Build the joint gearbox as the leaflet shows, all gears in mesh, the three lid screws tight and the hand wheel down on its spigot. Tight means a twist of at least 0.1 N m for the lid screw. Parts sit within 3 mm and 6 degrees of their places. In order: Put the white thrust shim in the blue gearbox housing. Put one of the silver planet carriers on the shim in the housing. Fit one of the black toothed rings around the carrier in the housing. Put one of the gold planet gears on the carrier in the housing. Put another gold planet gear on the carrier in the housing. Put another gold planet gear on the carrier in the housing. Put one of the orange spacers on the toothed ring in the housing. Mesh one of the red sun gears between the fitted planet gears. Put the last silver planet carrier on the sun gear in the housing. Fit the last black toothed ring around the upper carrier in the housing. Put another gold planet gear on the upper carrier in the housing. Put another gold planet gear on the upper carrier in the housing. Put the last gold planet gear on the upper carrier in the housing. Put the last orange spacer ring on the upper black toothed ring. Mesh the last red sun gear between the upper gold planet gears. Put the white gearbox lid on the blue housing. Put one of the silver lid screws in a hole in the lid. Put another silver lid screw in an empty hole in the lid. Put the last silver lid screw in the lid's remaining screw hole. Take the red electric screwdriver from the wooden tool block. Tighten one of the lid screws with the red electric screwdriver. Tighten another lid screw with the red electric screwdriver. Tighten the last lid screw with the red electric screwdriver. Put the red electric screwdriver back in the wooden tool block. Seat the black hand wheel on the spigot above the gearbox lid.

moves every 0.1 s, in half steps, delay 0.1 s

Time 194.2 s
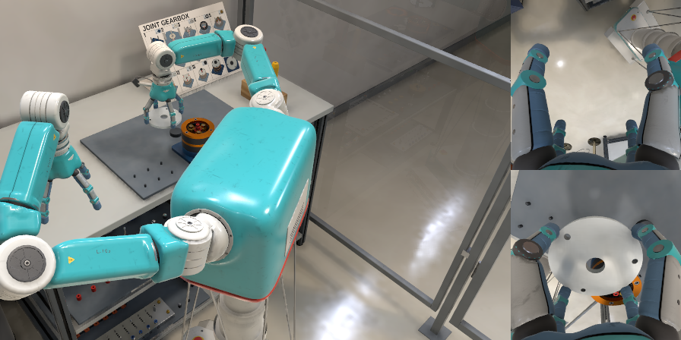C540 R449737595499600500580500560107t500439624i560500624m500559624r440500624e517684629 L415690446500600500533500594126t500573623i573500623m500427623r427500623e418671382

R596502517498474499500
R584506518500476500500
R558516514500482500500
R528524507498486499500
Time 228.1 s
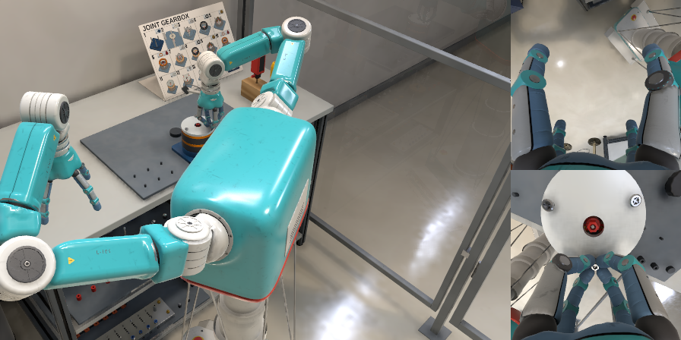C540 R481744596500600500590500544008t500490622i510500622m500511622r488500622e546676624 L415691446500600500533500594126t500573623i573500623m500427623r427500623e418671382

R501502498
hold
Ri497500499
R500498500
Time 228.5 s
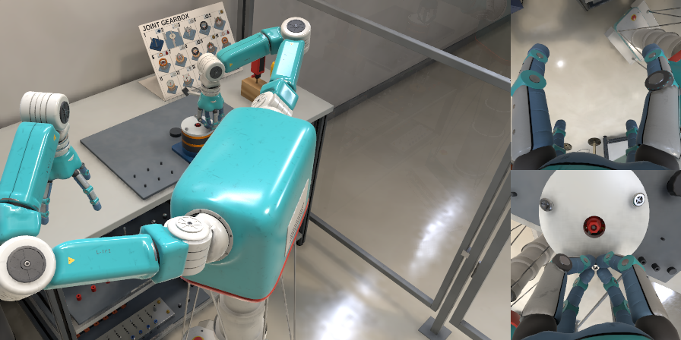C540 R481745596500600500590500544008t500490622i510500622m500511622r488500622e546676624 L415691446500600500533500594126t500573623i573500623m500427623r427500623e418671382

hold
hold
Rt500501500i499500499m500498499r501500499
Rt500499500i500500499m500499500r500500501
Rt500498500i502500500m500501500r498500500
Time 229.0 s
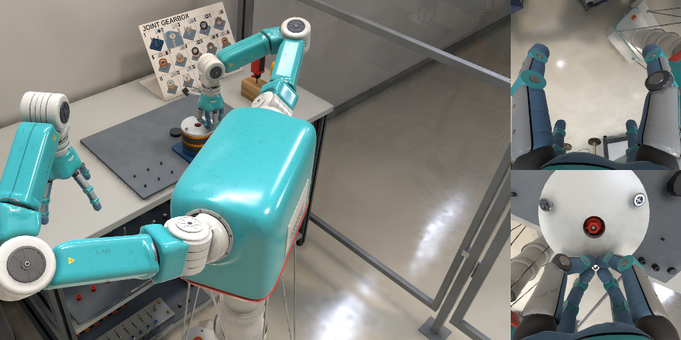C540 R481746596500600500590500544009t500489622i510500622m500512622r488500623e546677624 L415691446500600500533500594126t500573623i573500623m500427623r427500623e418671382

Rt500497500i503500500m500503500r497500500
Rt500497500i503500500m500503500r496500500
Ri503500500
Rt500498500i504500500
Ri503500501
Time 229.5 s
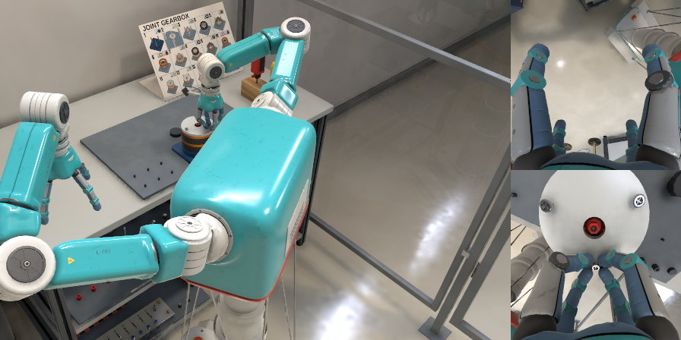C540 R481746596500600500590500544015t500486622i513500622m500515622r485500622e546677624 L415691446500600500533500594126t500573623i573500623m500427623r427500623e418671382

R503486499
R502470501
R507456514t500491500i509500500m500509500r491500500
R518452537500498500500t500482501i517500500m500518500r483500500
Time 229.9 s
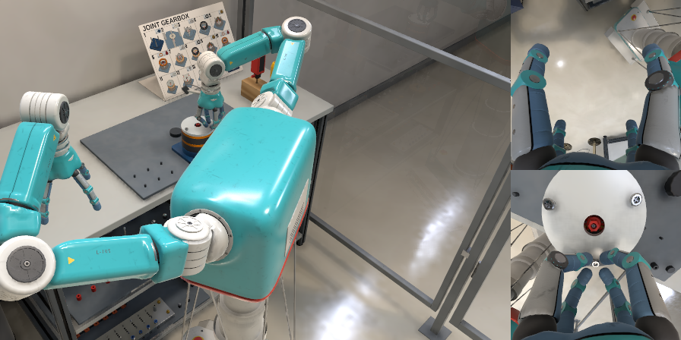C540 R481742596500600500590500544017t500485622i516500623m500515623r484500623e548674623 L415691446500600500533500594126t500573623i573500623m500427623r427500623e418671382

R529452560500494500500t500479501i521500500m500521500r480500500
R538454580500492500500m500516501e557458454
R541458590500492500500
R538460593500492500500i504500500r496500500
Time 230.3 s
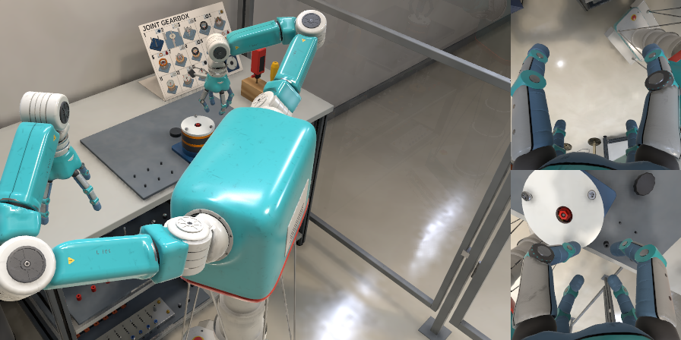C540 R488732611500600500588500548058t500464623i535500623m500535623r465500623e560664613 L415691446500600500533500594126t500573623i573500623m500427623r427500623e418671382

R536462592500492500500t500499500m500502500
R536464592500492500500
R536464592501492498500
R535462594501492498500
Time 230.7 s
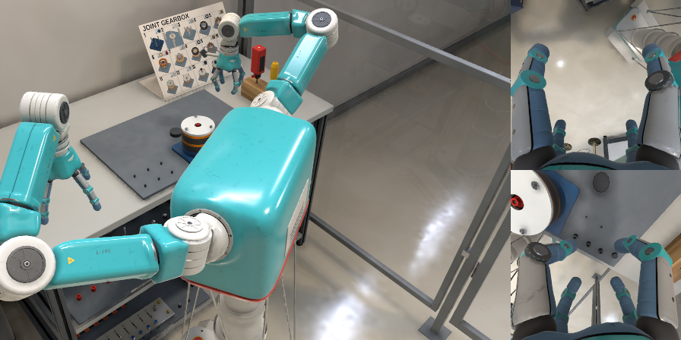C540 R496724632500600500585500553062t500462623i538500623m500538623r463500623e564662609 L415691446500600500533500594126t500573623i573500623m500427623r427500623e418671382

R536460597500490500500
R538460598502490501500
R538462598503492499500
R539466596501492498500
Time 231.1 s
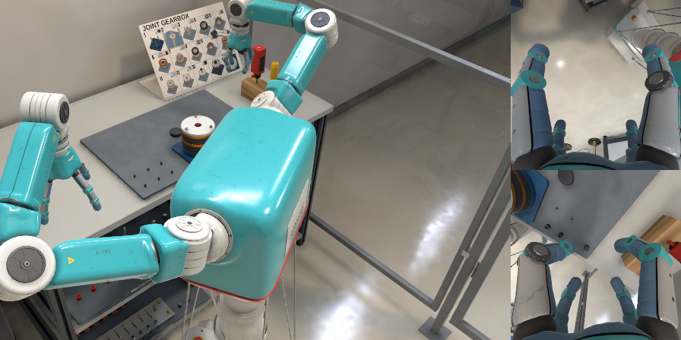C540 R504716653500600500581500558062t500462623i538500623m500538623r463500623e562664612 L415691446500600500533500594126t500573623i573500623m500427623r427500623e418671382

R540474594500492500500
R541480595503492499500
R541486595503492499500
R538494593502492501500
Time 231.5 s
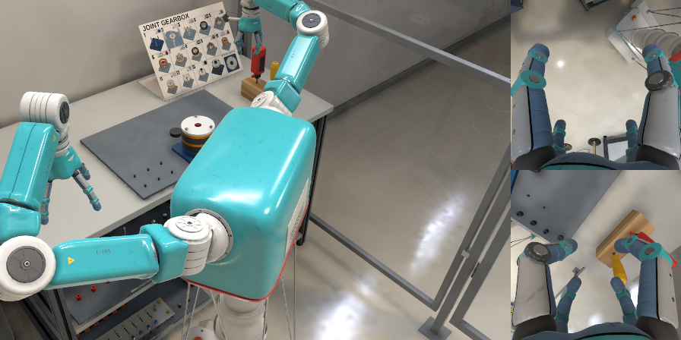C540 R512711675500600500577500563062t500462623i538500623m500538623r463500623e554670619 L415691446500600500533500594126t500573623i573500623m500427623r427500623e418671382

R534500587502492501500
R527502570501494498500
R522502557501496498500
R514508540
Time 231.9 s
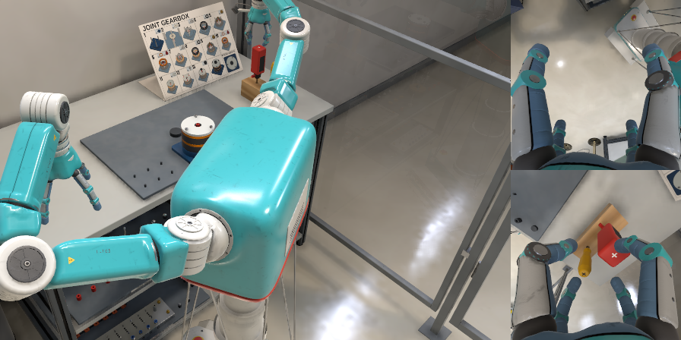C540 R519712692500600499574501567062t500462623i538500623m500538623r463500623e538680627 L415691446500600500533500594126t500573623i573500623m500427623r427500623e418671382

R508518521
R506518512
R503512504
R499506502
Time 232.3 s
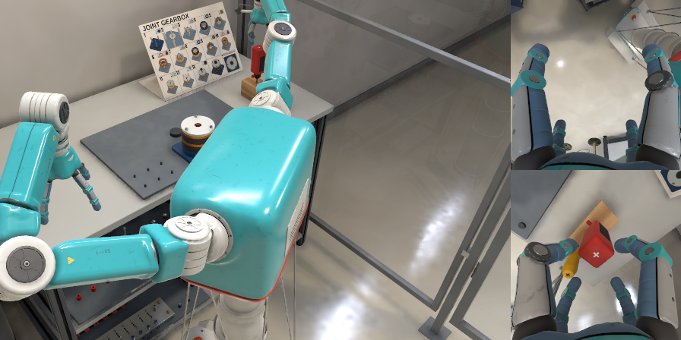C540 R521716696500600500574500568062t500462623i538500623m500538623r463500623e534682628 L415691446500600500533500594126t500573623i573500623m500427623r427500623e418671382

R500500500
R498496499500498500500
hold
hold
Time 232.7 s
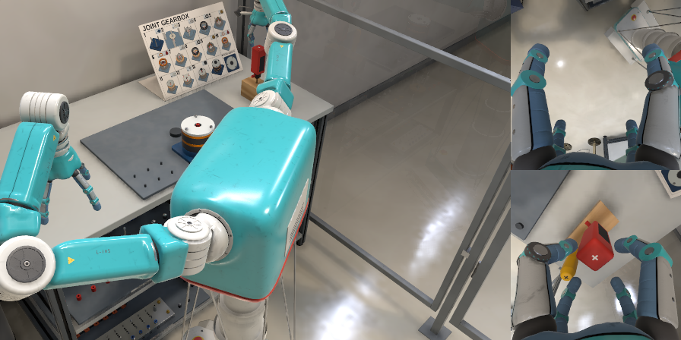C540 R520716697500600500573500568062t500462623i538500623m500538623r463500623e534682628 L415691446500600500533500594126t500573623i573500623m500427623r427500623e418671382

R503510499500498500500
R505522498500496500500
R504538497500496500500
R502550496
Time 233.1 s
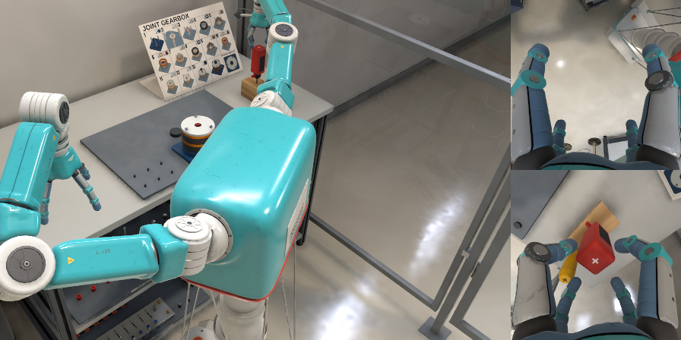C540 R521720696500600500572500570062t500462623i538500623m500538623r463500623e539683628 L415691446500600500533500594126t500573623i573500623m500427623r427500623e418671382

R501552498
R500546500
R502534501
R502520501
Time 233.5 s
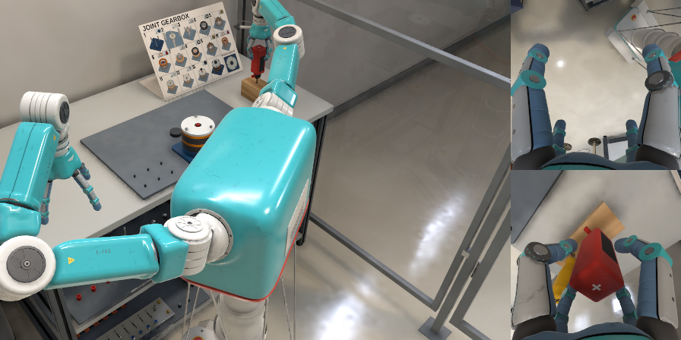C540 R521732696501600500571500570062t500462623i538500623m500538623r463500623e542684627 L415691446500600500533500594126t500573623i573500623m500427623r427500623e418671382

R503508499
hold
hold
R500496500t500504500i496500500m500495500r504500500
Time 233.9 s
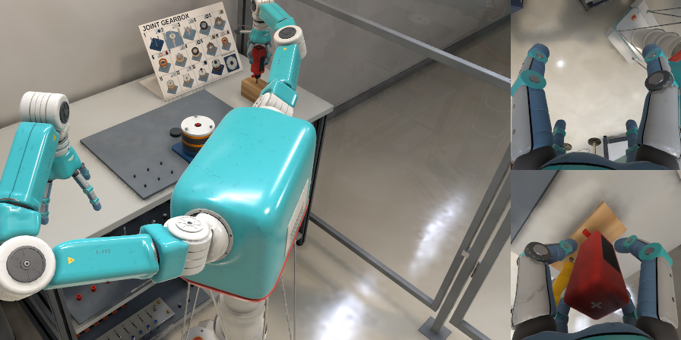C540 R521734696500600500571500570062t500462623i538500623m500538623r463500623e543684627 L415691446500600500533500594126t500573623i573500623m500427623r427500623e418671382

Rt500512500i488500500m500488500r511500500
Rt500512500m500488500r511500500
Rt500512500i488500500m500487500r511500500
Rt500505500i495500500m500494500
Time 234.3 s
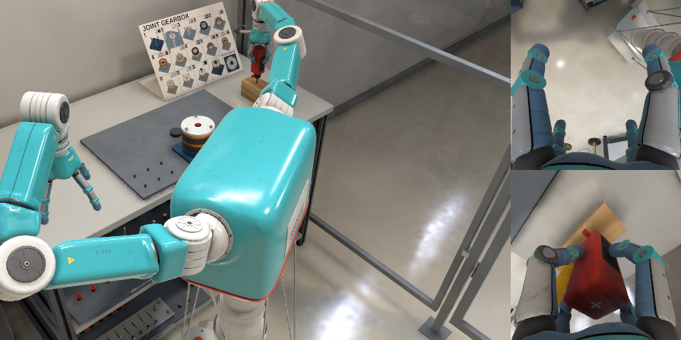C540 R521734696500600500571500570040t500474623i527500623m500527624r473500623e543685627 L415691446500600500533500594126t500573623i573500623m500427623r427500623e418671382

Rt500500499i501500500m500499499
Rt500508497i490500496m500488495r508500497
Rt500520491i473500487m500472486r524500488
Rt500524488i467500482m500467481r530500483
Rt500524488m500467481r530500483
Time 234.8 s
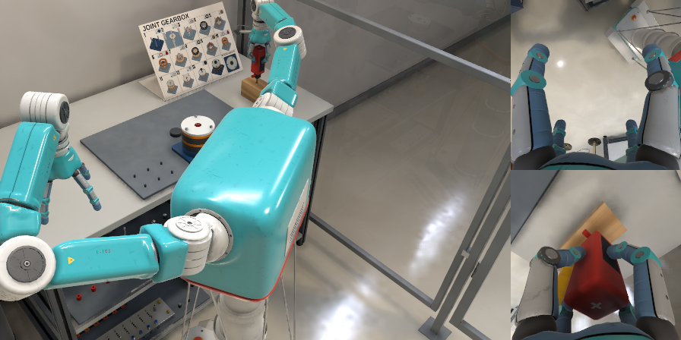C540 R521734696500600500571500570036t500476623i525500623m500525623r476500622e543685627 L415691446500600500533500594126t500573623i573500623m500427623r427500623e418671382

Rt500523488
hold
Rm500468482r529500484
R502488501
R502478501
R500470500t500524487i468500481m500466480r530500482
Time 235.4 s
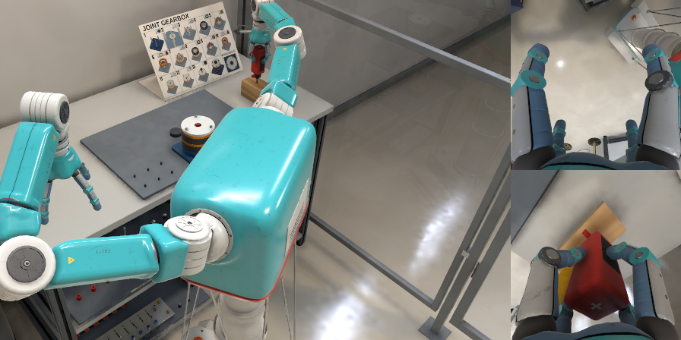C540 R521733696500600500571500570036t500476623i525500623m500525623r476500622e542685627 L415691446500600500533500594126t500573623i573500623m500427623r427500623e418671382

R501466498
R501458498t500526485i465500478m500463477r534500479
R503452499t500529483i462500474m500460473r537500475
R501450498t500530481i460500472m500459470r538500473
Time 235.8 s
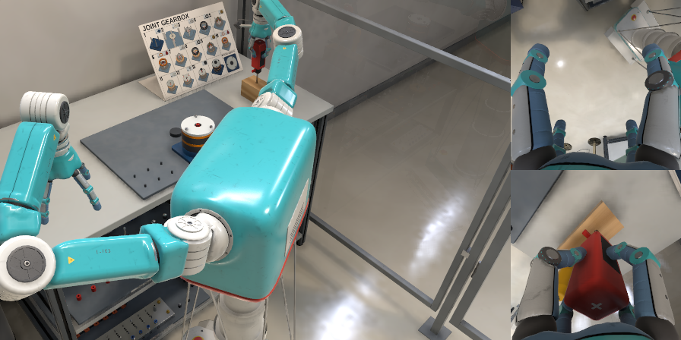C540 R521726696500600500571500570035t500476623i525500623m500525623r476500622e540684628 L415691446500600500533500594126t500573623i573500623m500427623r427500623e418671382

R499448497
R500450500m500459471
R500458500
R501474498
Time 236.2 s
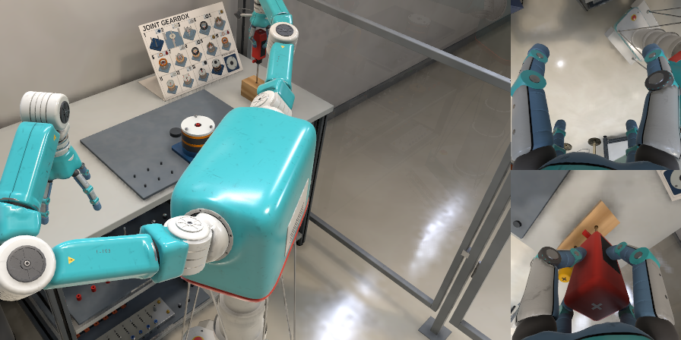C540 R521716697500600500571500570035t500476623i525500622m500525623r476500622e533682628 L415691446500600500533500594126t500573623i573500623m500427623r427500623e418671382

hold
hold
hold
R485488480
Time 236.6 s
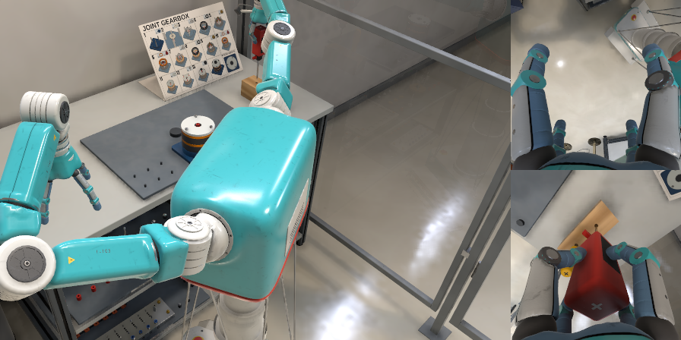C540 R521715696500600500571500570035t500476623i525500622m500525623r476500622e533681628 L415691446500600500533500594126t500573623i573500623m500427623r427500623e418671382

R468480456
R459476436
R449474425
R444474418
